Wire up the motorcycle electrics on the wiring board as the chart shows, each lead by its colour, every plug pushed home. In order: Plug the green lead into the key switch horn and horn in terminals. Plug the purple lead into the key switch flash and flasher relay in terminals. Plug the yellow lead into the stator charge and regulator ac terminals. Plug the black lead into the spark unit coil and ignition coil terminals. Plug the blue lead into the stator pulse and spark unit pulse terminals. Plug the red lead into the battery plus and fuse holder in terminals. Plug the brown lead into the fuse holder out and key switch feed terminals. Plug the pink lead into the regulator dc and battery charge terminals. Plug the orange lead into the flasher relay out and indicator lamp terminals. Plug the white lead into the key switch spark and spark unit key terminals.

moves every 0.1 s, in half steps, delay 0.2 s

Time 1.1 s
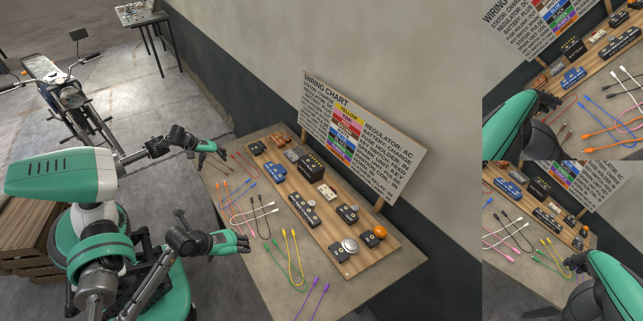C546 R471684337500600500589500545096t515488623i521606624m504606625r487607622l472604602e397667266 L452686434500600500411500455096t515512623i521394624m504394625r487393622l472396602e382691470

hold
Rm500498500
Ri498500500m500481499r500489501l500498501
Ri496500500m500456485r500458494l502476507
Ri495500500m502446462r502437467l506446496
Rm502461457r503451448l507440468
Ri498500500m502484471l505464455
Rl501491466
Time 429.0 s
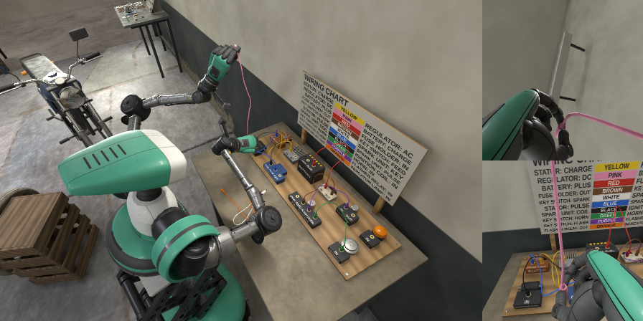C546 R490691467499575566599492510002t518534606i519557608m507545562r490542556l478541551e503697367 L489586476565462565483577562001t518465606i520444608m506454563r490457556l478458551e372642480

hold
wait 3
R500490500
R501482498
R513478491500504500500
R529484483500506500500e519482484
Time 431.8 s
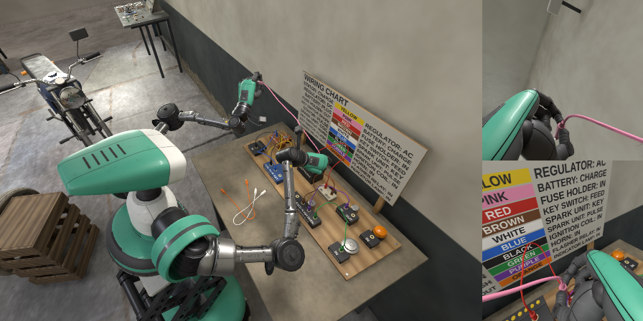C546 R565688431527573562592499460002t518534606i519557608m507545562r490542556l478541551e517692335 L511628488554516583513595473000t519464605i519444607m506454563r490457556l478458551e411656475

L530554519460496487500e537524479
L528556518460496487500e532522480
L528558518462496488500e530524479
R500498500 L529558514462496488500e531526477
L530560510460496485500e534526474
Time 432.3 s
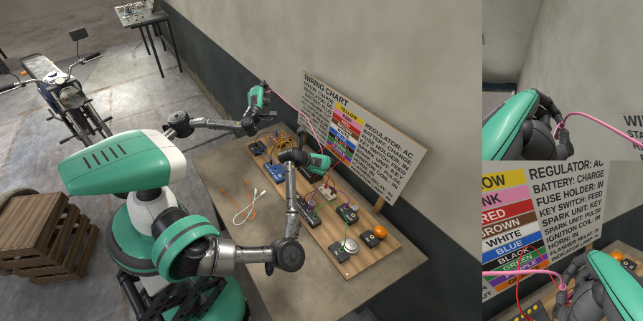C546 R566688430528573562591499460001t518534606i519557608m507545562r490543556l478542551e517692335 L518643492554538575525578443000t519464605i519444607m506454563r490457556l478458551e421663470

L532566504460496485500e533528472
L535578499462496488500e531532469
L536588491462496488500e529536469
L536600483462496488500e530540467
L537602479466496487500e526540466
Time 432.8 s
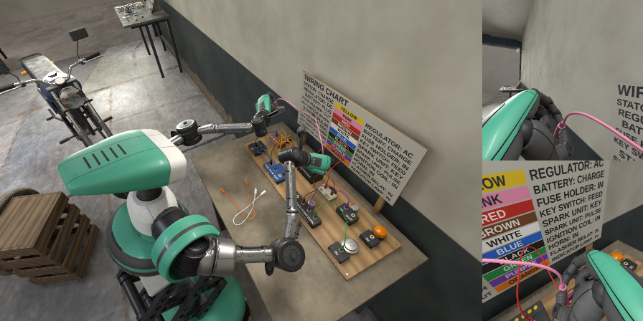C546 R566688430528573562591499460001t518534606i519557608m507545562r490543556l478542551e517691335 L526659494557553563535554423000t519464605i519444607m506454563r490457556l478458551e427669464

L536604473470498490500e524538463
L533606470472498490500e523538463
L534606466473498491500e521536460
L534608466473498491500t501483491i504517489e521522462
L535606470475498491500e522506465
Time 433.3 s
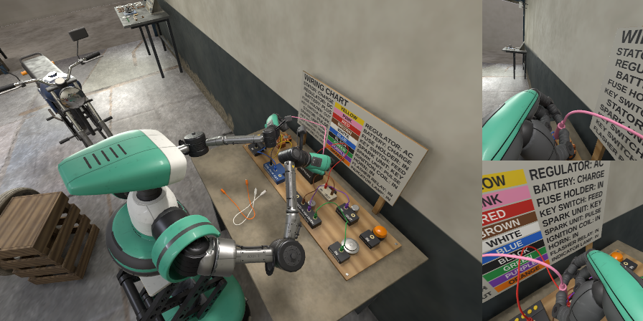C546 R566688430528573562591499460001t518534606i519557608m507545562r490543556l478542551e517692335 L536689487562563546542523412000t519464605i519444607m506454563r490457556l478458551e435681453

L533602476479498494500e523496461
L530592487486498496500e527496455
L530576498490500497500e528498443
L528560505e529502429
L523548506e531498409
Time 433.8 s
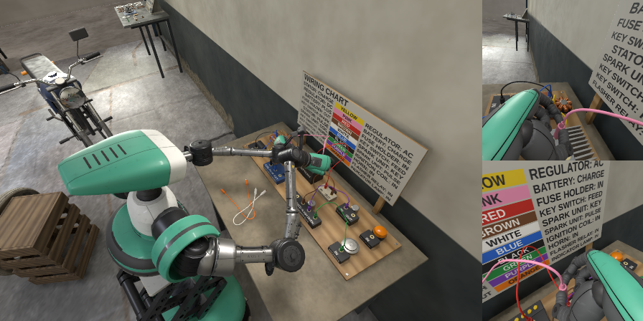C546 R566688430528573562591499460001t518534606i519557608m507545562r490543556l478542551e517692335 L545713481565566537544506411000t519464605i519444608m506454563r490457556l478458551e440681445

L514530504e526496420
L505512503e513492445
Le505494474
hold
hold
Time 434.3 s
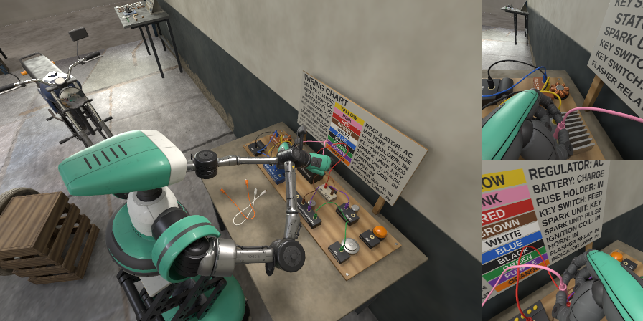C546 R566688430528573562591500460001t518534606i519557608m507545562r490543556l478542551e517692335 L550724482566567535544504410000t519464605i519444608m506454563r490457556l478458551e447681427

hold
hold
hold
L498500499
hold
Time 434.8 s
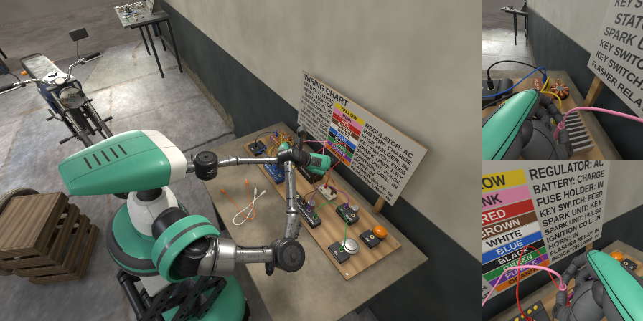C546 R566688430528573562591499460001t518534606i519557608m507545562r490543556l478542551e517692335 L549724482565567535544504410000t519464605i519444608m506454563r490457556l478458551e447681426

hold
L500500500
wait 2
L500494500e493500517
L500488500e491500533
L498484499e491500533
L498486499e494498521
L498490499e497498510
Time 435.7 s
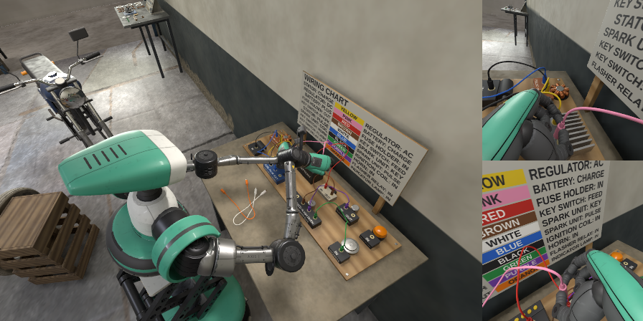C546 R566688430528573562591500460001t518534606i519557608m507545562r490543556l478542551e517692335 L549722482565567535544504410000t519464605i519444608m506454563r490457556l478458551e446681430

Le499498504
hold
hold
hold
L503510503502502499500e509500461
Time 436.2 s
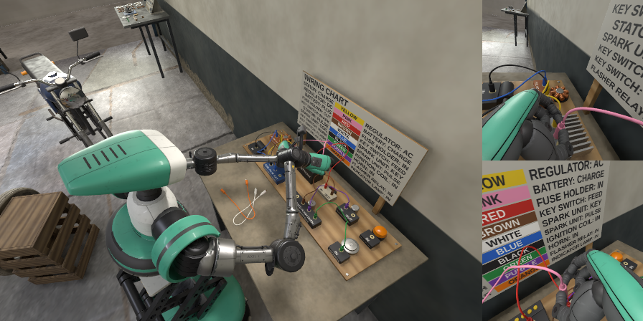C546 R566688430528573562591499460001t518534606i519557608m507545562r490543556l478542551e517692335 L549721482565567535544504410000t519464605i519444608m506454563r490457556l478458551e445680432

Le511500453
L501508498
hold
hold
hold
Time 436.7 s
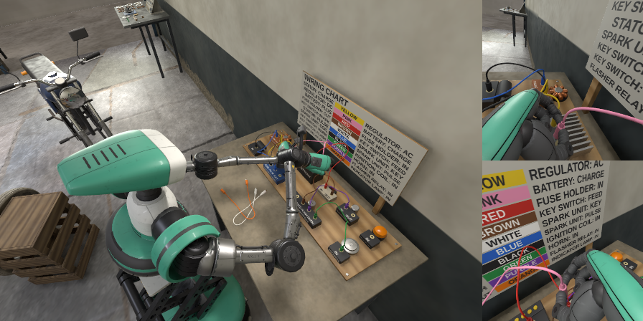C546 R566688430528573562591500460001t518534606i519557608m507545562r490543556l478542551e517692335 L550722482566566535543505410000t519464605i519444608m506454563r490457556l478458551e447680426

Lt501484491i504517488
hold
L498496499
L498492499e498500516
L499486502e496500522
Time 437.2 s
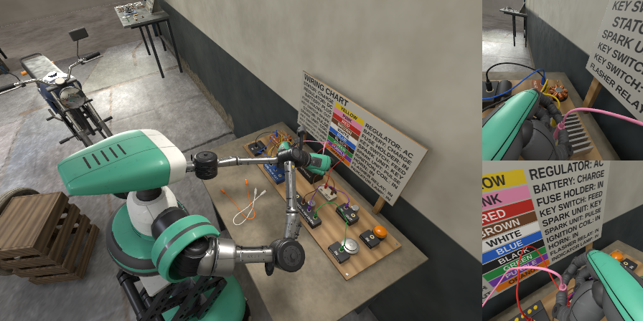C546 R566688430528573562591500460001t518534606i519557608m507545562r490543556l478542551e517692335 L550723482566566535544505410000t518464605i519444607m506454563r490457556l478458551e447680426

L499484502500500500500e498498514
L500490500e501498504
Le502496501
hold
hold
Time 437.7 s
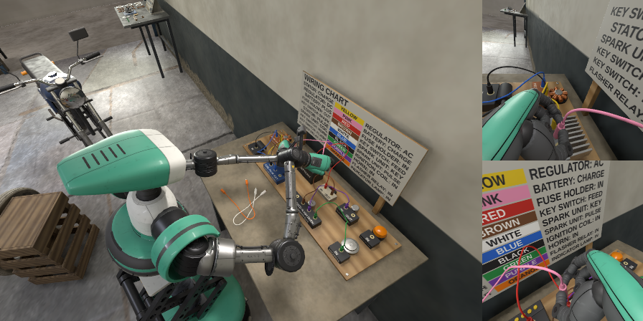C546 R566688430528573562591499460001t518534606i519557608m507545562r490543556l478542551e517691335 L550720482566566535544505410000t518464605i519444607m506454563r490457556l478458551e446680429

hold
L499504502
Le506498477
hold
hold
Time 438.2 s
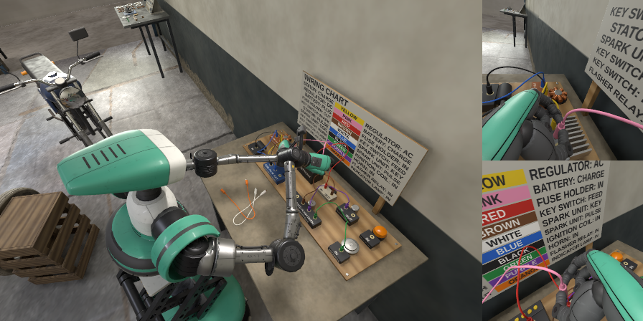C546 R566688430528573562591499460001t518534606i519557608m507545562r490543556l478542551e517691335 L550720483566566536544505410000t518464605i519444607m506454563r490457556l478458551e446680428

hold
hold
L500494500e497502520
L498488499e492504537
L498486501e491502535
L498488499
